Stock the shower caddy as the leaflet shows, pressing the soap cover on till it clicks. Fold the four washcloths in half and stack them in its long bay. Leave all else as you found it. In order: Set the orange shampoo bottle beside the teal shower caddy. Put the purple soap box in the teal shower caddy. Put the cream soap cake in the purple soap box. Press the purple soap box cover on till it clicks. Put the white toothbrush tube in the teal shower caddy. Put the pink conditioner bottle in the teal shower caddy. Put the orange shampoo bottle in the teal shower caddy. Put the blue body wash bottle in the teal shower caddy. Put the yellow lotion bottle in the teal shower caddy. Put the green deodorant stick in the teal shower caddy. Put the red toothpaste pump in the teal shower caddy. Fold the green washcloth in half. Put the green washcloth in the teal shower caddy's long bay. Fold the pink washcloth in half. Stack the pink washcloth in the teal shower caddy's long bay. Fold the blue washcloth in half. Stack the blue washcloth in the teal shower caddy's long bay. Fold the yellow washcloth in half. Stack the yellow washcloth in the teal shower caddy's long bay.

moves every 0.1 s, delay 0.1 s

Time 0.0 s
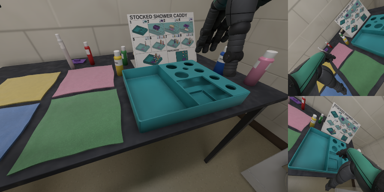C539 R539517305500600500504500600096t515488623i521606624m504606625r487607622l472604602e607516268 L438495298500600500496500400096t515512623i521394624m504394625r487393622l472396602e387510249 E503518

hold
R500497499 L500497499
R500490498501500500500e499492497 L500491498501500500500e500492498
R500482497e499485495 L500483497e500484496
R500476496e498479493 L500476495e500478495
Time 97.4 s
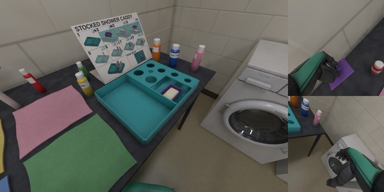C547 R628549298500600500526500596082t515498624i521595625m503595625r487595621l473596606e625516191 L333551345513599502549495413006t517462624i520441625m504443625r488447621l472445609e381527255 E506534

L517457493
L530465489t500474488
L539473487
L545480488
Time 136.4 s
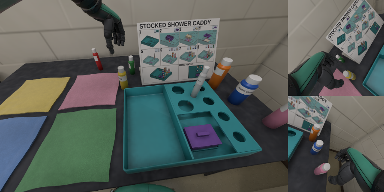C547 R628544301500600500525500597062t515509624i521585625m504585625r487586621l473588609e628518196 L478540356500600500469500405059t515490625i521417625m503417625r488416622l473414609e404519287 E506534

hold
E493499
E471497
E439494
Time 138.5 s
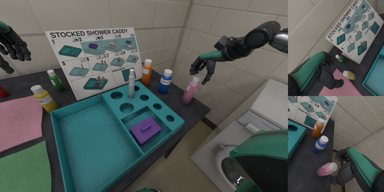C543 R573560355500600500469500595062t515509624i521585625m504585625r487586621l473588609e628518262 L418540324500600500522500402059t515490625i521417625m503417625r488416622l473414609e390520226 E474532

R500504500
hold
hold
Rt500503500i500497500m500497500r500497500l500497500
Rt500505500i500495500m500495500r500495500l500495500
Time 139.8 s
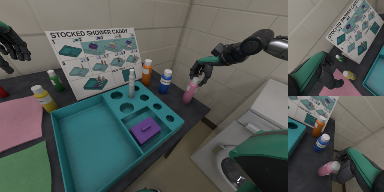C543 R573562355500600500469500595038t515519624i521572625m504572625r488573621l473574609e628518262 L418540324500600500522500402059t515490625i521417625m503417625r488416622l473414609e390520226 E474532

Rt500504500i500495500m500495500r500496500l500495500
Rt500505500i500495500m500495500r500496500l500495500
Rt500505500i500495500m500495500r500496500l500495500
Rt500505500i500495500m500495500r500496500l500495500
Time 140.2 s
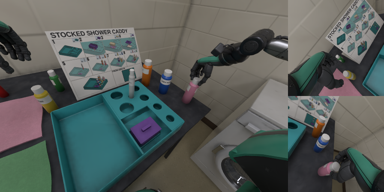C543 R573562355500600500469500595029t515523625i521567626m504567626r488568621l473568609e628518262 L418540324500600500522500402059t515490625i521417625m503417625r488416622l473414609e390520226 E474532

Rt500503499i500498499m500499499r500493500l500495500
Rt501510498i500496499m500498499
Rt501517495i500493497m500497498
Rt501518495i500491497m500496498
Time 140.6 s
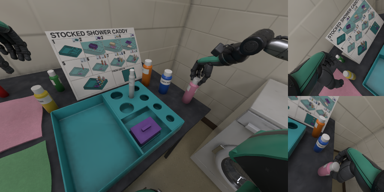C543 R573562355500600500469500595027t515525624i521567625m504566625r488561621l472563609e628518262 L418540324500600500522500402059t515490625i521417625m503417625r488416622l473414609e390520226 E474532

Ri499489497m500494498r500499500l500499500
Rt501515496m500493498
hold
hold
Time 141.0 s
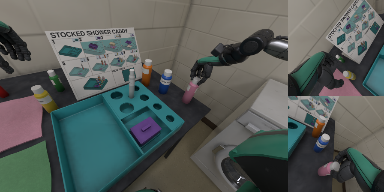C543 R573562355500600500469500595026t515526624i521567625m504566625r488560621l472563609e628518262 L418540324500600500522500402059t515490625i521417625m503417625r488416622l473414609e390520226 E474532

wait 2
R501488499
R501476499
R500465500
R497461500500499500500
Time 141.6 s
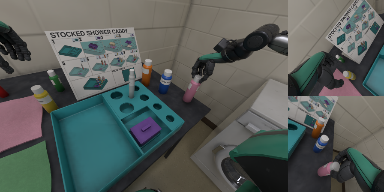C543 R573556355500600500470500595026t515526624i521567625m504566625r488560621l472563609e628518262 L418540324500600500522500402059t515490625i521417625m503417625r488416622l473414609e390520226 E474532

R485468496500495500500
R471479491500491500500
R462488488500490500500
R458493487500491500500
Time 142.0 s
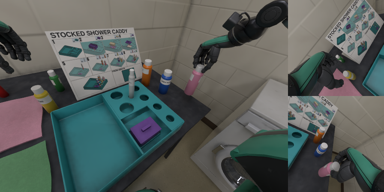C543 R565544352500600500461500592026t515526624i521567625m504566625r488560621l472563609e627521269 L418540324500600500522500402059t515490625i521417625m503417625r488416622l473414609e390520226 E474532

R457495488500492500500
R457496490500492500500
R456497494499490500500
R455498498499487500500
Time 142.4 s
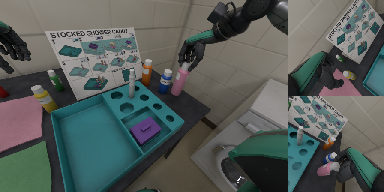C543 R547543348500600500450500587026t515526624i521567625m504566625r488560621l472563609e622528284 L418540324500600500522500402059t515490625i521417625m503417625r488416622l473414609e390520226 E474532

R455499503500485501500e470525545
R455499506501485501500e468520540
R456499507501485500500
R457499508500485500500
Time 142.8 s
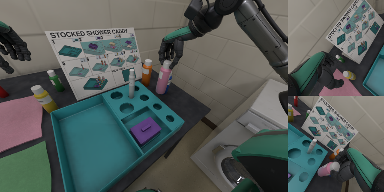C543 R527542349500600500433500574026t515526624i521566625m503566625r488560621l472563609e608538302 L418540324500600500522500402059t515490625i521417625m503417625r488416622l473414609e390520226 E474532

R460500509500485500500
R463501510500485500500
R468501509500486501500
R473502509501488501500
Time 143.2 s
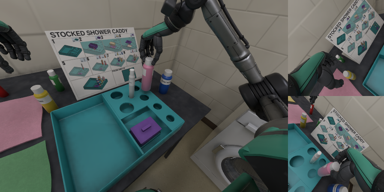C543 R511543353501600499418501557026t515526624i521566625m503566625r488560621l472563609e593542313 L418540324500600500522500402059t515490625i521417625m503417625r488416622l473414609e390520226 E474532

R478502508501491500500
R483501507501493500500
R490500504500496501500
hold
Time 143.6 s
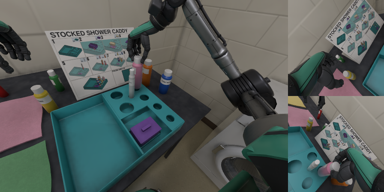C543 R502544357500600500411501546026t515526624i521566625m503566625r488560621l472563609e586542316 L418540324500600500522500402059t515490625i521417625m503417625r488416622l473414609e390520226 E474532

hold
R501498499501500500500
hold
R500501499
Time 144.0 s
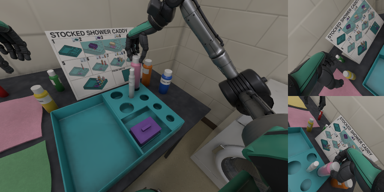C543 R501544357500600500411500546026t515526624i521566625m503566625r488560621l472563609e586542316 L418540324500600500522500402059t515490625i521417625m503417625r488416622l473414609e390520226 E474532

R500503499501500500500
R500504500
R500504499501500500500t500515496m501493497
R500504499
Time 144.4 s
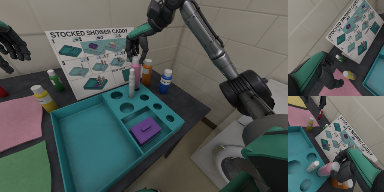C543 R501545357500600501411500546026t515526624i521566625m503566625r488560621l472563609e587543316 L418540324500600500522500402059t515490625i521417625m503417625r488416622l473414609e390520226 E474532

R500502499
hold
hold
R500500500
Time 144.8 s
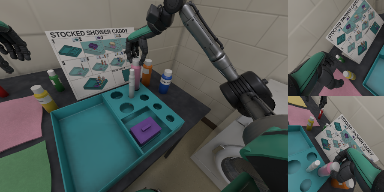C543 R501547356500600501411499546026t515525624i521566625m504566625r488560621l472563609e587544315 L418540324500600500522500402059t515490625i521417625m503417625r488416622l473414609e390520226 E474532

R499501500
R499502499
R500502499
R501503500
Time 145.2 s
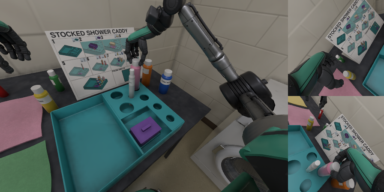C543 R501548356500600501411499546026t515525624i521566625m504566625r488560621l472563609e587544315 L418540324500600500522500402059t515490625i521417625m503417625r488416622l473414609e390520226 E474532

R501503500
R500504500
R500504499
hold
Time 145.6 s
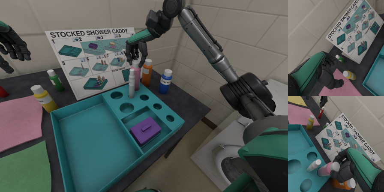C543 R501550357500600501411499546026t515525624i521566625m504566625r488560621l472563609e588545315 L418540324500600500522500402059t515490625i521417625m503417625r488416622l473414609e390520226 E474532

hold
R500499500
hold
hold
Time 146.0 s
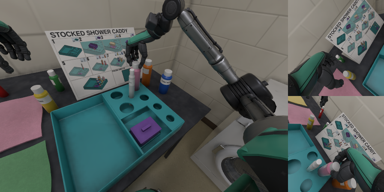C543 R501550357500600501411499546026t515525624i521566625m504566625r488560621l472563609e588545315 L418540324500600500522500402059t515490625i521417625m503417625r488416622l473414609e390520226 E474532

hold
R501503499
R501507499
R500510500
R500511500
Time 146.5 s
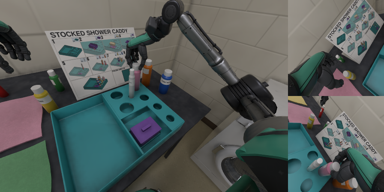C543 R501553357500600501411499546026t515525624i521566625m504566625r488560621l472563609e589546314 L418540324500600500522500402059t515490625i521417625m503417625r488416622l473414609e390520226 E474532

R500512499
R500512499
R500510499501500500500
R500509500
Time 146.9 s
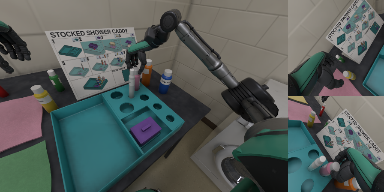C543 R501559356500600502411499546026t515525624i521566625m504566625r488560621l472563609e591548313 L418540324500600500522500402059t515490625i521417625m503417625r488416622l473414609e390520226 E474532

R500506500
R500505499
R500503499
R500502499e502498499
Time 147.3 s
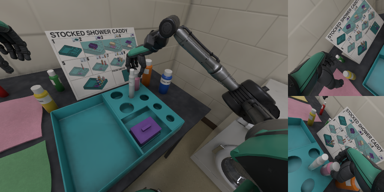C543 R501561357500600502411499546026t514525624i521566625m504566625r488560621l472563609e591549312 L418540324500600500522500402059t515490625i521417625m503417625r488416622l473414609e390520226 E474532

Rt502516496e502498499
R500502500
hold
hold
R500503499t501512497i500492498m500495498
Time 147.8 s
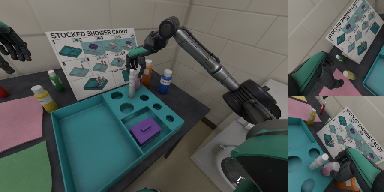C543 R501561357500600502411499546026t515526624i521566625m504566625r488560621l472563609e591549312 L418541324500600500522500402059t515490625i521417625m503417625r488416622l473414609e390520226 E474532

Rt500504499i500497499m500498499
Rt500499500i500501500m500501500r500501500l500501500
Rt500499500i500502500r500502500l500502500
Rt500498500i500502500m500502500r500503500l500503500
Rt500498500i500502500m500502500r500503500l500503500
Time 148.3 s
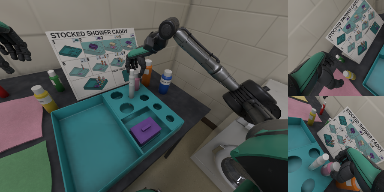C543 R501562357500600502411499546030t514523624i521568625m504568625r488562621l472564609e592549312 L418541324500600500522500402059t515490625i521417625m503417625r488416622l473414609e390520226 E474532

Rt500494500i500506500m500507500r500507500l500507500
Rt501490500i500511500m500513500r500516500l500513500
Rt501486500i500516500m500516500r500521500l500521500
Ri500513500r500517500l501515500
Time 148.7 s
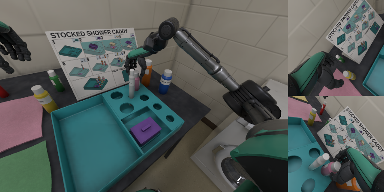C543 R501562357500600502411499546050t515514624i521579625m504580625r487577622l472578610e592549312 L418541324500600500522500402059t515490625i521417625m503417625r488416622l473414609e390520226 E474532

Rr500510500
Rl501503500
Rl500502500
R500499500l499502500
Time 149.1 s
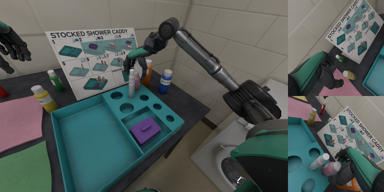C543 R501562357500600502411499546064t515508624i521586625m504586625r487587622l473588609e592549312 L418541324500600500522500402059t515490625i521417625m503417625r488416622l473414609e390520226 E474532

hold
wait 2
R501484499
R501469500
R503468505500504500500l500501500
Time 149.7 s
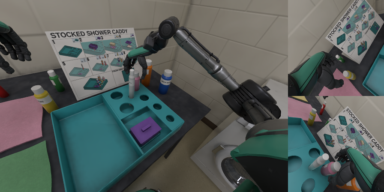C543 R501558356500600502411499546064t515508624i521586625m504586625r487587622l472589609e590547313 L418541324500600500522500402059t515490625i521417625m503417625r488416622l473414609e390520226 E474532

R506477512499509500500
R513486524499513500500
R518493536499515500500
R521497542499515500500
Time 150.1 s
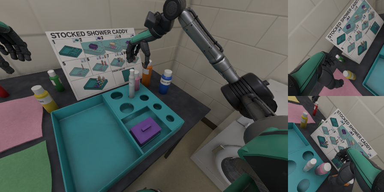C543 R505549364500600501418500558064t515508624i521586625m504586625r487587622l472589609e588544315 L418541324500600500522500402059t515490625i521417625m503417625r488416622l473414609e390520226 E474532

R522500542499515500500
R522503539500514500500
R520507534501512500500
R514513523501509500500
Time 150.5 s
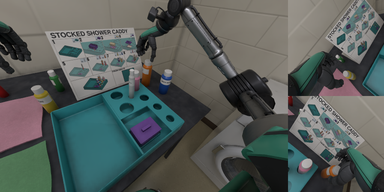C543 R514550381500600499432501574064t515508624i521586625m504586625r487587622l472589609e586543316 L418541324500600500522500402059t515490625i521417625m503417625r488416622l473414609e390520226 E474532

R507518512501507500500
R502521504e507505496
R500519501e507504496
R500512499
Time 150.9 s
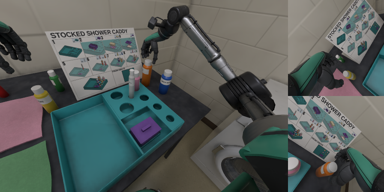C543 R517557386500600500438500579064t515508624i521586625m504586625r487587622l472589609e588545315 L418541324500600500522500402059t515490625i521417625m503417625r488416622l473414609e390520226 E474532

R500504499
hold
hold
Rt500507500i500495500m500495500r500495500l500497500
Rl500497500
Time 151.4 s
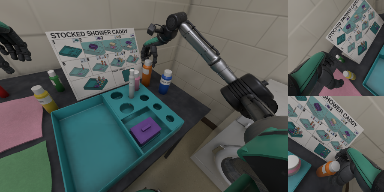C543 R517559386500600500438500579062t515508624i521586625m504585625r487586622l472588610e588545315 L418541324500600500522500402059t515490625i521417625m503417625r488416622l473414609e390520226 E474532

Ri500495500m500495500r500495500l500498499
Rt500504500i500495500m500495500r500495500
Rt500504500i500495500m500495500r500495500
Ri500495500m500495500r500495500l500498499
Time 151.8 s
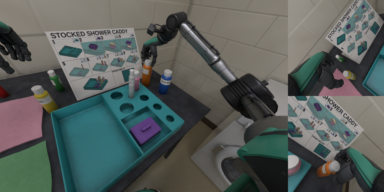C543 R517559386500600500438500579048t515515624i521579625m504578625r488579622l472585609e588545315 L418541324500600500522500402059t515490625i521417625m503417625r488416622l473414609e390520226 E474532

Rt500503500i500495500m500495500r500495500l500494500
Rt500503500i500495500m500495500r500495500l500494500
Rt500503500i500495500m500495500r500495500l500494500
Rt500503500i500495500m500495500r500495500l500494500
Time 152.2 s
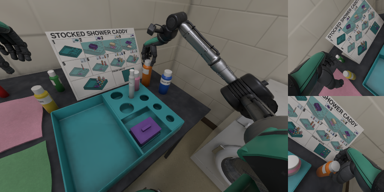C543 R517559386500600500438500579039t515519624i521573625m504572625r488573622l472579609e588545315 L418541324500600500522500402059t515490625i521417625m503417625r488416622l473414609e390520226 E474532

Rt500503500i500495500m500495500r500495500l500494500
Rt500503500i499500500m500495500r500495500l500494500
Rt500504500i500501500m500495500r500495500l500494500
Rt499500500i500498500m501500500r500495500l500493500
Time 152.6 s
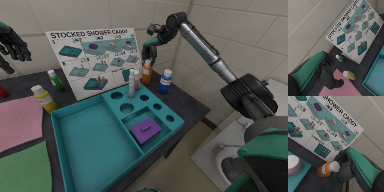C543 R517559386500600500438500579034t515521624i521571626m504568626r488567622l472571609e588545315 L418541324500600500522500402059t515490625i521417625m503417625r488416622l473414609e390520226 E474532

Rt500506499i500494499m500499499
Rt501511498i500492499m500497499
hold
Rt501512498i500493499m500495499r500498500l500498500
Ri500491498l500497500
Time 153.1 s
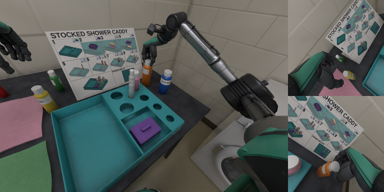C543 R517559386500600500438500579031t515523624i521569626m504568626r488563622l472566609e588545315 L418541324500600500522500402059t515490625i521417625m503417625r488416622l473414609e390520226 E474532

Rr500498500
hold
R500494500
R500483499
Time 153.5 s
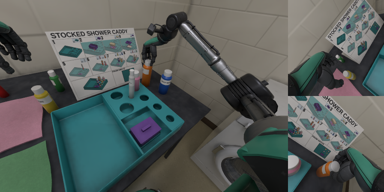C543 R517559386500600500438500579031t515522624i522569626m504567626r488561622l472563609e588545315 L418541324500600500522500402059t515490625i521417625m503417625r488416622l473414609e390520226 E474532

R500470499t501513497m501495498
R500459499t501515497i499491498
R491461497t501517496i499490497m501494498
R475472492i499489497m500494498
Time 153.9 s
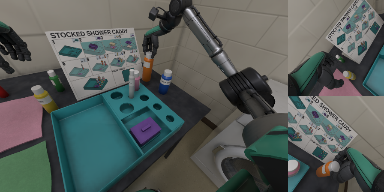C543 R515545386500600500438500579030t515523624i521569626m504567625r488561622l472563609e583540317 L418541324500600500522500402059t515490625i521417625m503417625r488416622l473414609e390520226 E474532

R463484487
R458490483
R459494480
R462497475e483498504
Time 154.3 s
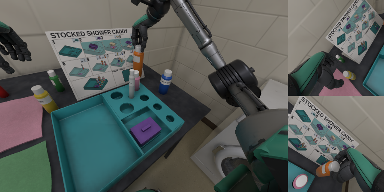C543 R499541379500600500438500579030t515523624i521569626m504567625r488561622l472563609e573538320 L418541324500600500522500402059t515490625i521417625m503417625r488416622l473414609e390520226 E474532

R464497472e485498503
R464498471e482498503
R466498470e481498503
R469498467e483499502
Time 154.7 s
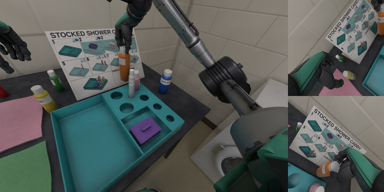C543 R484540367500600500438500579030t515523624i521569626m504567625r488561622l472563609e566537322 L418540324500600500522500402059t515490625i521417625m503417625r488416622l473414609e390520226 E474532

R476498464e488500501
R486498461
R497500462
R506501466
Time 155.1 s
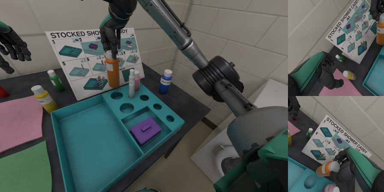C543 R477540351500600501438499579030t515523624i521569626m504567625r488561622l472563609e564538322 L418541324500600500522500402059t515490625i521417625m503417625r488416622l473414609e390520226 E474532

R510502473
R512502479
R509501485
R505500493
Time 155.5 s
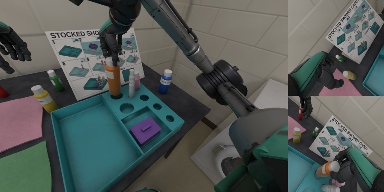C543 R481541342500600501438499579030t515523624i521569626m504567625r488561622l472563609e568540321 L418541324500600500522500402059t515490625i521417625m503417625r488416622l473414609e390520226 E474532

hold
hold
R500500500
R500502500500500499500
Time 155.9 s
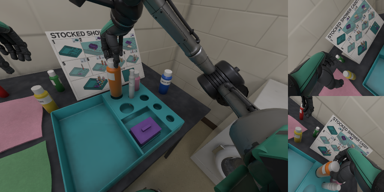C543 R481542341500600500438500579030t515523624i521569626m504567625r488561622l472563609e568540321 L418541324500600500522500402059t515490625i521417625m503417625r488416622l473414609e390520226 E474532

R501503500
R501502500
R500502501
hold
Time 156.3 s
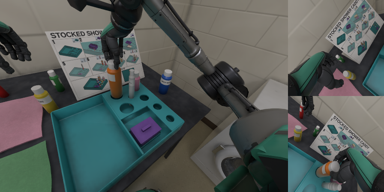C543 R481544342501600500438500579030t515523624i521569626m504567625r488561622l472563609e568541321 L418541324500600500522500402059t515490625i521417625m503417625r488416622l473414609e390520226 E474532

R500500500500500499500
hold
hold
hold
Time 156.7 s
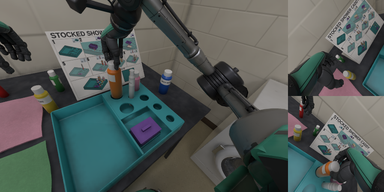C543 R481544342502600500438501579030t515523624i521569626m504567625r488561622l472563609e568541321 L418541324500600500522500402059t515490625i521417625m503417625r488416622l473414609e390520226 E474532

R499500499
hold
R499501499t502517496
R500502499
